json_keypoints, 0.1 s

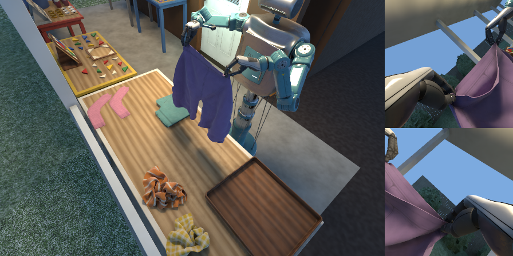R 550 -161 1432, 61 22 -76, 72 27 65, 0, tips 15 39 125, 22 49 125, 3 47 126. L 547 169 1431, 54 -36 -76, -63 43 -64, 0, tips 16 -44 122, 21 -55 126, 5 -52 124. Base. Camera 1150 676 1970, -40 -49 -77, -80 59 4
{"right": {"points": [477.6, -187.4, 1523.2, 543.3, -163.8, 1425.1, 557.6, -158.4, 1438.0], "thumb": [15.2, 38.9, 124.9], "index": [21.6, 49.5, 125.4], "middle": [2.9, 47.3, 125.6]}, "left": {"points": [483.2, 212.0, 1522.7, 541.1, 173.2, 1424.6, 553.8, 164.6, 1437.5], "thumb": [15.5, -44.3, 122.1], "index": [21.2, -54.7, 126.3], "middle": [4.6, -52.0, 124.3]}, "base": [0.0, 0.0, 0.000]}

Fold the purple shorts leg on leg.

{"right": {"points": [477.3, -187.7, 1523.7, 543.0, -163.9, 1425.6, 557.3, -158.6, 1438.5], "thumb": [20.2, 78.9, 103.1], "index": [17.6, 22.8, 110.8], "middle": [5.9, 33.9, 117.3]}, "left": {"points": [482.9, 212.1, 1523.2, 540.9, 173.3, 1425.0, 553.5, 164.8, 1437.9], "thumb": [20.5, -75.2, 104.2], "index": [19.1, -27.6, 112.0], "middle": [5.2, -42.9, 119.0]}, "base": [-0.1, 0.2, 0.000]}
